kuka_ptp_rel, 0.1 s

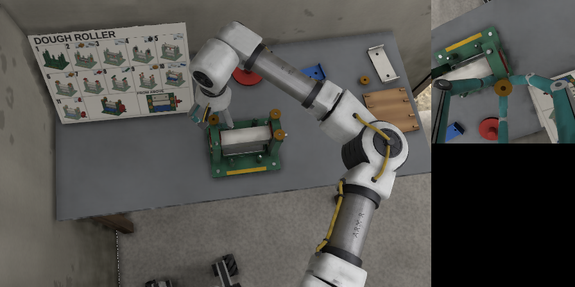R joints 84 48 -77 89 -95 97 -168, 560 -222 186, 0 0 -100, 89 45 0, 23, tips 0 -17 199, 15 9 199, -16 10 199. Torso joints 375. Base. Camera 182 -110 1179, 30 -9 -95, -30 -95 0

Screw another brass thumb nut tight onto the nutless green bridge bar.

PTP_REL {A1 -0.16, A2 0.02, A3 -0.04, A4 0.05, A5 -0.09, A6 -0.16, A7 0.02}
GRIP(7.7)
SET_thumb({thumb_x 0.0, thumb_y -1.0, thumb_z -0.1})
SET_index({index_x 1.0, index_y 0.1, index_z 0.0})
SET_middle({middle_x -1.0, middle_y 1.0, middle_z -0.1})
